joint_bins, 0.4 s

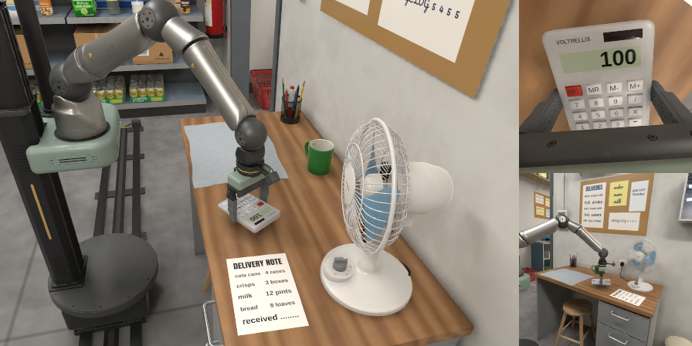R joints 31 52 -19 81 20 50 4, 484 -421 51, 0 0 -100, -87 -50 0, 99. Torso joints 471. Base. Camera 281 -1217 709, 23 80 -55, 97 -25 4

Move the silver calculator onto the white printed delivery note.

131 131 124 120 132 135 141 207 128 128 128 128
